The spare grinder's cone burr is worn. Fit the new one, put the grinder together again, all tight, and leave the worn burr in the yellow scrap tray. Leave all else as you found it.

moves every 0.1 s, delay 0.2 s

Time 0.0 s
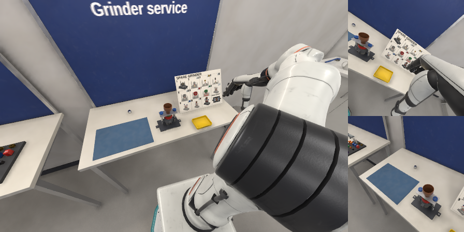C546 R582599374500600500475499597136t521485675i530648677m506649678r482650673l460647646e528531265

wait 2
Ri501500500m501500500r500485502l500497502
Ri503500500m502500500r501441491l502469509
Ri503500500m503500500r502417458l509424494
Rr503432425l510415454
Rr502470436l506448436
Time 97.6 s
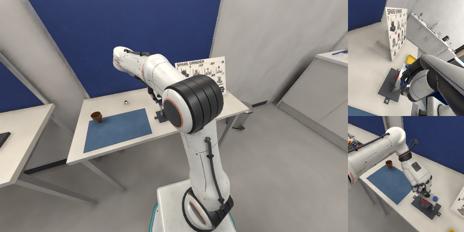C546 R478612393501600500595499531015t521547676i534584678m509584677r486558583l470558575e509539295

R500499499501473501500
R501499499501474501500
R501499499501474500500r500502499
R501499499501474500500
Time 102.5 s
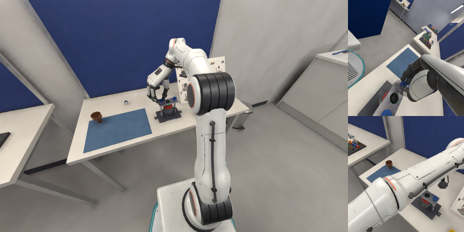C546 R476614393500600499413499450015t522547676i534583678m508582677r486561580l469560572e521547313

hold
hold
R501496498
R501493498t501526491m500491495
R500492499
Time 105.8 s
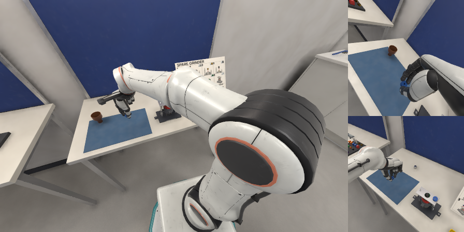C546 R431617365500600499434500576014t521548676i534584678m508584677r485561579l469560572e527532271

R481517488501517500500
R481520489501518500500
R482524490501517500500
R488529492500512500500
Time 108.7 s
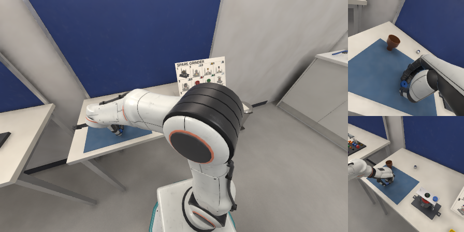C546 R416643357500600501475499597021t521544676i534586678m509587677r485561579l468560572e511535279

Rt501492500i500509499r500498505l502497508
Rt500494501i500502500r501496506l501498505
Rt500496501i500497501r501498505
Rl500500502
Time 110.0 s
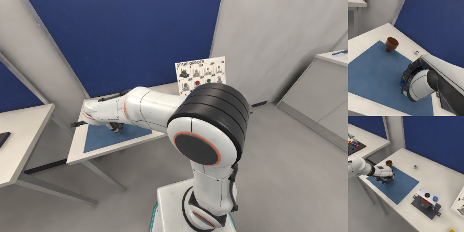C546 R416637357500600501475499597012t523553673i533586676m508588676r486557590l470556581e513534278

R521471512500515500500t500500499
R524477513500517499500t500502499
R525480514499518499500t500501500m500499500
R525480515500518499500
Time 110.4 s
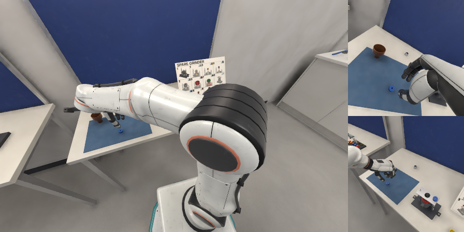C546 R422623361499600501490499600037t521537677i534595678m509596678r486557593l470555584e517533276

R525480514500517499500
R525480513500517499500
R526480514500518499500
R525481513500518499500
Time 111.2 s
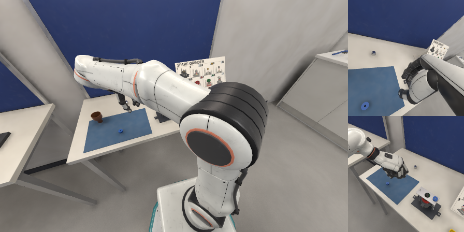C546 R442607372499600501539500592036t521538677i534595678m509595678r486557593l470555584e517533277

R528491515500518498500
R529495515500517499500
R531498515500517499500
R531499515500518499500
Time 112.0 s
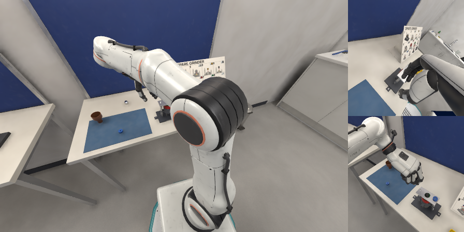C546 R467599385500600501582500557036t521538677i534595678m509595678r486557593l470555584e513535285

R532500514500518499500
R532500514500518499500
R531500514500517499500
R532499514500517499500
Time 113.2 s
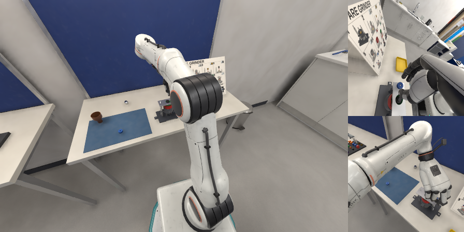C546 R500606401501600500600499491036t521538677i534595678m509595678r486557593l470555584e511542305

hold
hold
R501500499500502500500
R501501499500504500500
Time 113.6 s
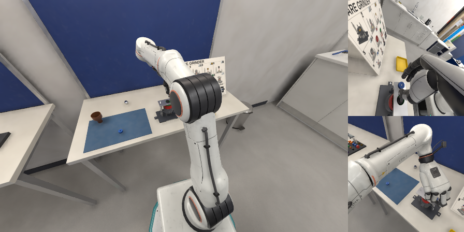C546 R500608401501600500600499490036t521538677i534595678m509595678r486557593l470555584e511542305

R501503500500507500500
R501504500500509500500
R501505499500510500500
R500505499500511500500
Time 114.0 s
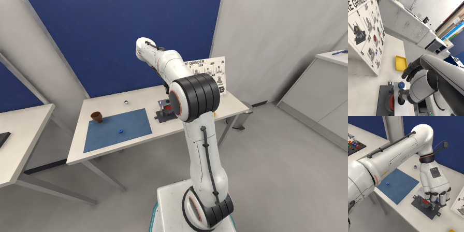C546 R500608401501600500599499486036t521538677i534595678m509595678r486557593l470555584e511543307

R500505499500509500500
R500505499500507500500
R501503498500505501500
R501501499
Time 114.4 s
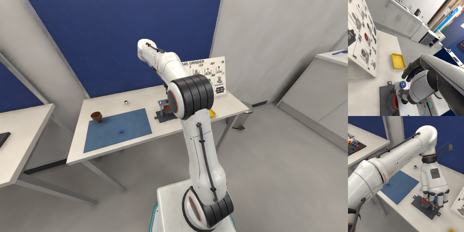C546 R500611401502600500595499470036t521538677i534595678m509595678r486557593l470555584e509546312

R501500499500501500500
hold
hold
hold
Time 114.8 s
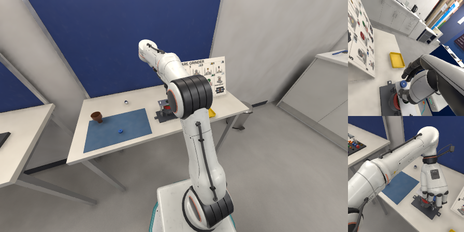C546 R500612401501600500594499465036t521538677i534595678m509595678r486557593l470555584e509547313

Rt500505500i500495500m500495500
hold
Rt500505500i500495500m500495500
Rt500505500i500495500m500495500
Rt500504500i500495500m500495500
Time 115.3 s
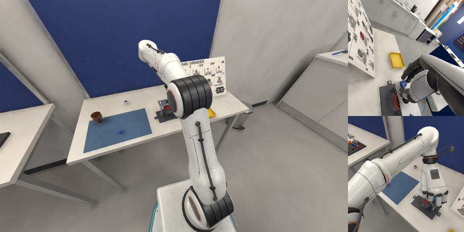C546 R500612401501600500594499465027t521542677i534591678m509590678r486557593l470555584e509547313

Rt500505500i500495500m500495500
Rt500500499i500499500m500495500
Rt500505499i499497499m500498499
Rt501515495i498492497m500494497r500501497l500501497
Rt502521494i498489497m500492496r500500496l501500496
R500499499500497500500t502519494r500500496l501501496
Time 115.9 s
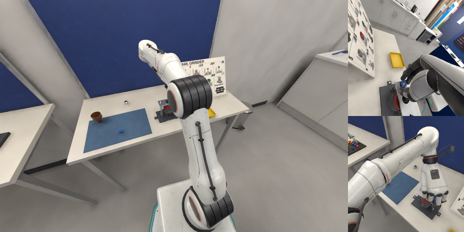C546 R500612401501600500594499465019t521545677i534587679m509585678r486557593l470555584e509547313

R500499499500492500500r500500496l501501496
R500499499500485501500r500500496l501501496
R501499499500478501500r500501496
R500499499500474500500t501519494i498489496m499491496r500501496l500501497
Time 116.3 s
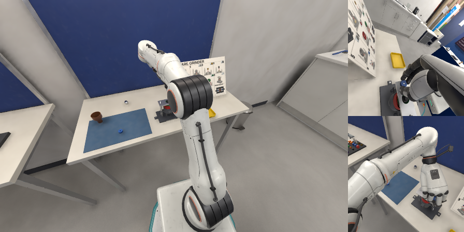C546 R500612401502600500595499468016t522548676i534586678m509584678r486557589l470556580e509546311

R500499499501473500500t502522493i498487496m499490496r500501496l500501497
R500499499501472500500t502524492i498486495m499489495r499501496l500501497
R500499499501473500500t503526491m499488494l500501497
R500499499501473501500r499502498
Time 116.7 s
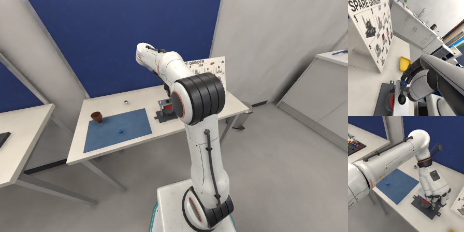C546 R500612401501600500600499506015t521548676i534585678m509584678r486558583l470558575e513540301

R500499499501473501500l500501499
R500499499501473500500
R500499499501473500500r500502499
R500499499501473501500
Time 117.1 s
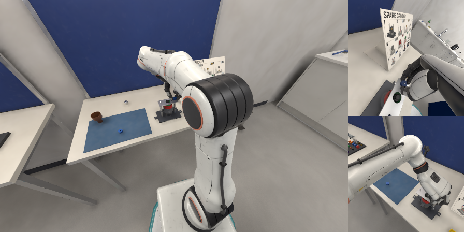C546 R500612401501600500591499541015t521548676i534585678m508584677r486559580l469559573e518535290

R500499499501473501500
R500499499501473501500
R500499499501474501500
R500499499501473501500
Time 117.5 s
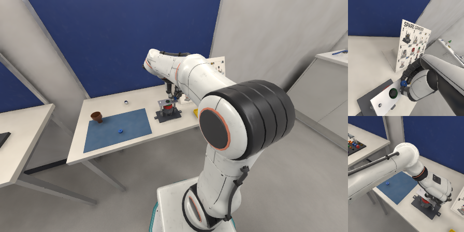C546 R500612400501600500563499577014t520549676i534585678m508584677r486561580l469559572e525533279

R499499499500474501500
R499499500501475501500
R499499500501477501500
R499499500501480501500t506525491m500488495
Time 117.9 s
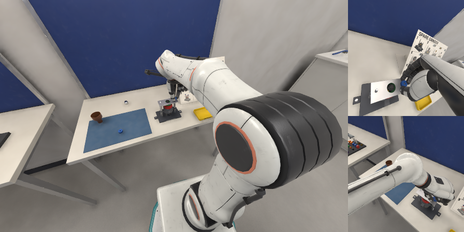C546 R500612400501600500533500594014t520549676i534585678m508584677r486561580l469559572e528532271

R499500500500481501500
R499499500500482501500
R499499500500483501500
R499500499500484501500
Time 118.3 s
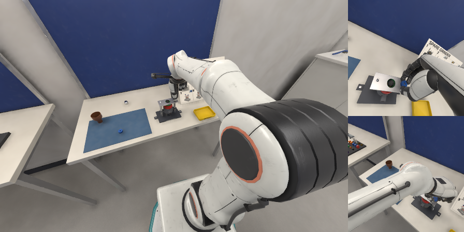C546 R500612400501600500496500600014t521548676i534584678m508584677r486561580l469559572e529532268

R499500499500484501500
R498500499500484501500
R498500499500483501500
R498499499500483501500
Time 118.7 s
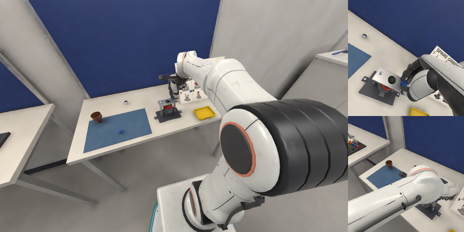C546 R500612400501600501472500596014t521548676i534584678m508584677r486561580l469559572e529532269

R498500499499482501500
R498500499499480501500
R498500499499479501500
R498500499499478501500
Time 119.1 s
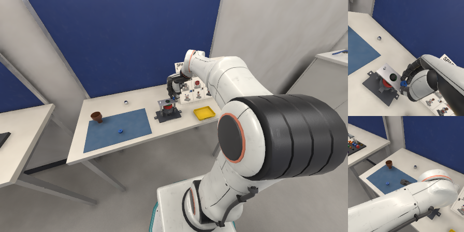C546 R500612400501600501451499587014t521548676i534584678m508583677r486561580l469559572e529532272

R498500499499476501500
R498500499499474501500
R498500499499474501500
R498500499498473501500
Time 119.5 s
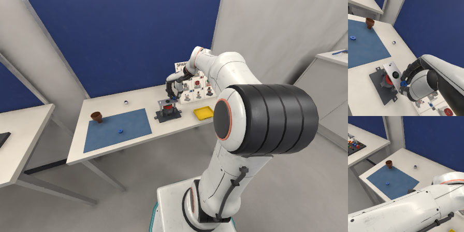C546 R500612400501600501426500567014t522548676i534584678m508583677r486561580l469559572e529533280

R498499499498473501500t503527491i497487495m500491496
R498499498498473501500
R498500498499473501500
R498500499498473500500
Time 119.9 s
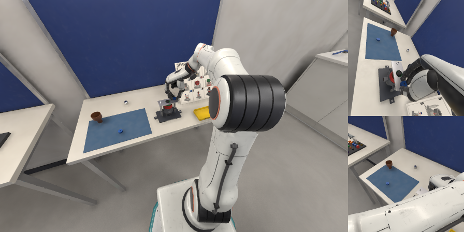C546 R500612400500600501404500529014t522547676i534584678m508582677r486561580l469559572e530536293

R498500499498473500500
R498500499498473500500
R498500498498473500500
R498500498498476500500
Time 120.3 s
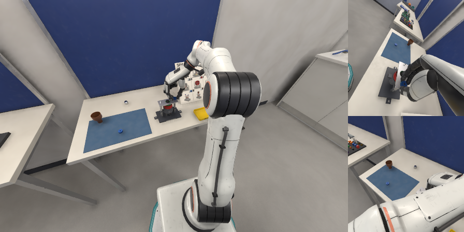C546 R500612400500600501401500488015t522547676i534584677m508582677r486561580l469559572e530540305

R498500498498481500500
R498500498498488500500
hold
hold
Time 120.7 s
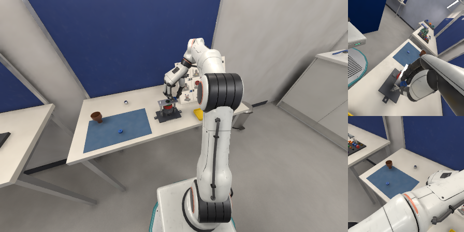C546 R500612400500600501411500455015t522547677i534584677m508582677r486561580l469559572e529546316

hold
Rt501514496i499494498m500496498
Rt501500500i500499500m500499500
Rt500499500i500501500m500501500
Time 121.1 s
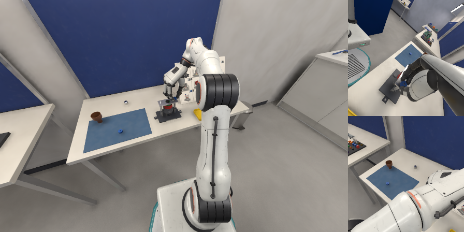C546 R500612400500600500413500451015t522547677i534584677m508582677r486561580l469559572e528547317

Rt500499500i500502500m500502500
Rt500500499i500503500m500503500
Rt500499499i500503500m500503500
Rt500494499i500508500m500509500r500499502l501498504
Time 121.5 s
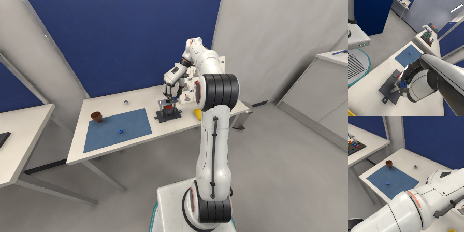C546 R500612400500600500413500451020t522543677i534585677m508584677r486561580l469559572e528547318

R500499499t500494500i500508500m500509501r500497509l500498504
Rm501507501r500499507l501497508
Rt500499501r500499504
Rt500501500r500500503l500500504
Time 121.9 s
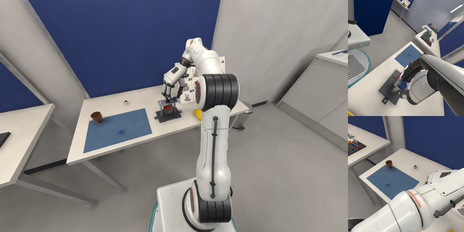C546 R500612400500600499413500451035t521537676i534594677m508593677r486558585l469557576e528547318

Rm500501500l500500503
R501499499500503500500r500500503
R500499499500508500500r500500503l501500502
R501499499500515500500r500500503l501500502
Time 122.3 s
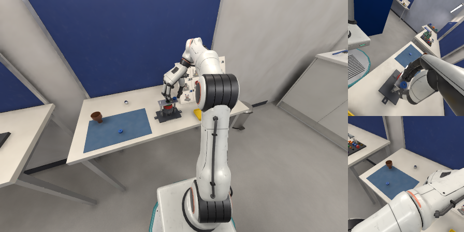C546 R500612400500600499413500451036t522538677i534595678m509595678r486558590l469556582e528547318

R501498499501522500500r500499502
R501498499501526500500r500499502
R501498498501527501500
R501498499502527501500
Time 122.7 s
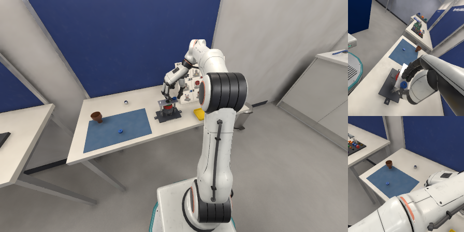C546 R499615401500600499403500476036t522538676i534595678m509595678r486558593l470556585e529547314

R501498499502527500500
R501498498502526500500
R501499499502527500500
R501498499502528500500
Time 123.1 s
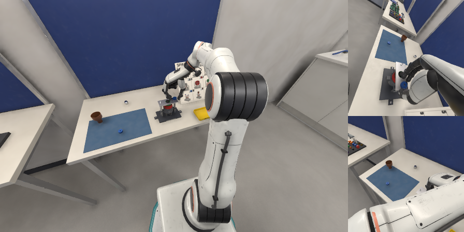C546 R500612400500600498401500516036t522538676i534595678m509595678r486557594l470556585e530538300

R500499499502527500500
R500499498502526500500
R500499498502526500500
R500498499502525500500
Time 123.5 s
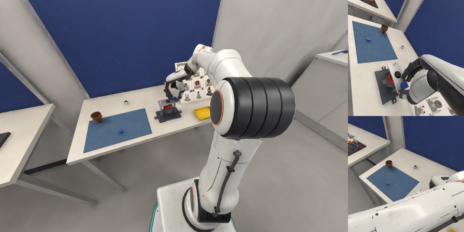C546 R500612400500600499416500554036t522538676i534595677m509595678r486557594l470556585e530534287

R501498499501523500500
R501498499501520500500
R500499499501519499500
R500499499501519499500
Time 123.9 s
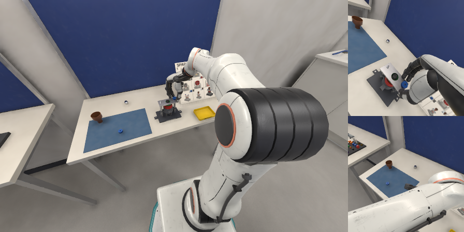C546 R500612400499600499440500580036t522538676i534595677m509595678r486557594l470556585e529532276

R500499499501518499500
R500498499501517499500
R501499499501516499500
R501499500501516499500
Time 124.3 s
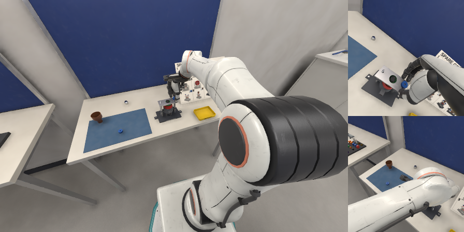C546 R499612400499600500465500594036t522538676i534595677m509595678r486557594l470556585e529532271

R500499500500516499500
R499500499500517499500
R500500499500517499500
R501499499501518499500
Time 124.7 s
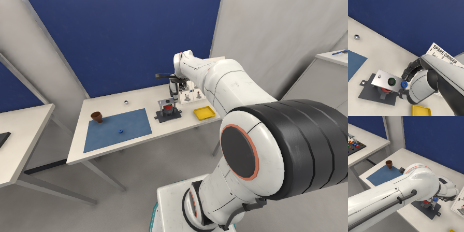C546 R499612400499600500489500599036t522538676i534595677m509595678r486557594l470556585e529532268

R501499500501520500500
R500500500500521500500
R500500500499523499500
R500500500499525499500
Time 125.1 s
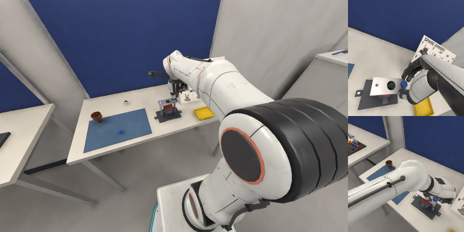C546 R500612400499600501518499598036t522538676i534595677m509595678r486557594l470556585e529532268

R500500500500526499500
R501500499500527499500
R501500499499527499500
R500500500499527499500
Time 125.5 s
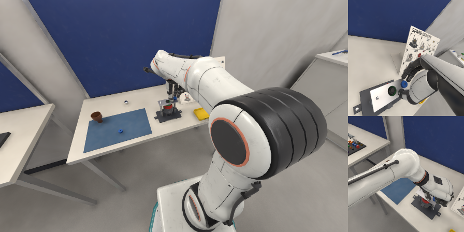C546 R500612401499600502554499584036t522538676i534595677m509595678r486557594l470556585e527532274

R500500500499527499500
R500500500498527499500
R500500499498527500500
R500501499499527500500
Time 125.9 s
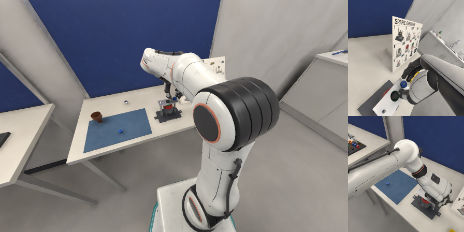C546 R500612401500600502583499556036t522538676i534595677m509595678r486557594l470556585e522534283

R500501499499526500500
R500501499498526500500
R500500499498527500500
R500500500499527500500
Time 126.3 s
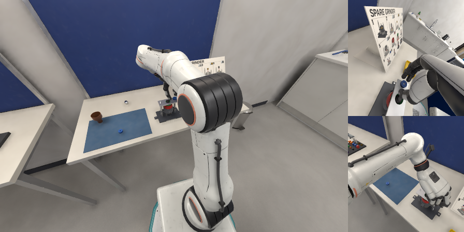C546 R500612401500600502598499519036t522538676i534595677m509595678r486557594l470556585e516537295

R500501500499527500500
R500501499498523501500
R501501499498518501500
R501501499499512500500
